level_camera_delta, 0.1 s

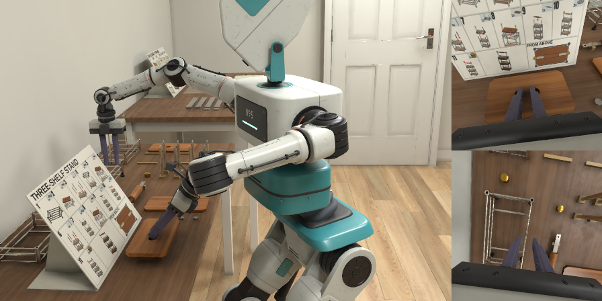R -467 624 1839, 0 100 0, 99 0 -10, 30. L -237 677 1336, -64 76 7, 11 0 99, 18. Base. Camera 729, -1 31 95, 100 4 0

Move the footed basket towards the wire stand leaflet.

R501514500500501500500 L501470484500500500494 B500500500
